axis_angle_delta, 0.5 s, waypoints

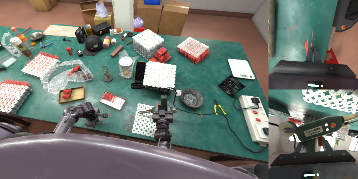R 471 -93 882, 97 3 -23, -9 96 -27, 54. L 307 309 762, 0 0 -100, -100 -4 0, 5. Base. Head 12 58. Camera 120 14 1567, 52 11 -85, 21 -98 0

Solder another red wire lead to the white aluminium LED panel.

right position: 0.1 0.1 0.0; rotation: -0.87 -0.27 0.41 0.1; gripper: 4.5
left position: 0.1 0.2 0.4; rotation: 0.81 -0.10 0.57 0.2; gripper: 0.0
base: 0.0 0.0 0.0
head: -0.1 0.0
